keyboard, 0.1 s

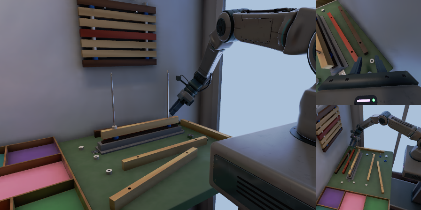R 66 253 1002, -67 75 -4, -6 0 100, 38. Base. Camera 315, 0 21 98, 100 1 0

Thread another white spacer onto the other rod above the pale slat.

> a2 w3
